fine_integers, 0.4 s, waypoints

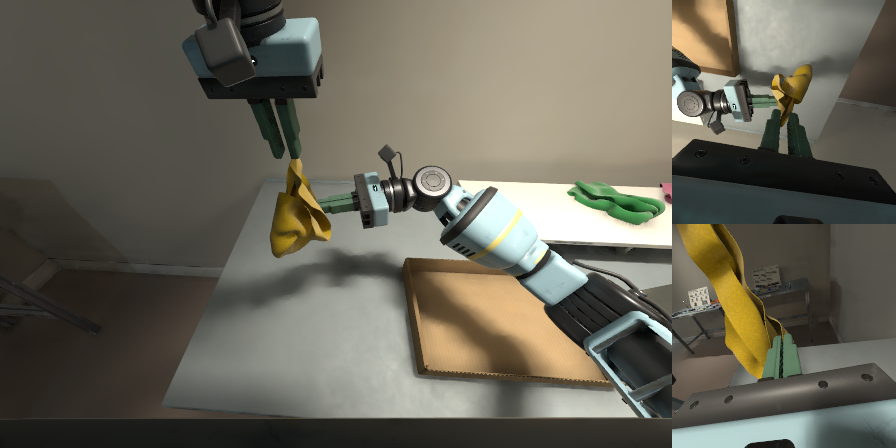R 516 28 261, -8 99 -14, 100 8 0, 2. L 446 63 424, 17 -8 -98, 15 99 -6, 12. Base. Head 0 46. Camera 165 0 571, 70 0 -72, 0 -100 0
51624,2822,26074,-12487,-13499,-10868,177,44633,6303,42379,2163,29505,-1047,1153,0,0,0,-9,7979

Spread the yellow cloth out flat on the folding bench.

51612,2753,26091,-12566,-13507,-10871,177,44633,6507,42670,2117,29530,-1082,3974,0,-76,-1,-83,7997
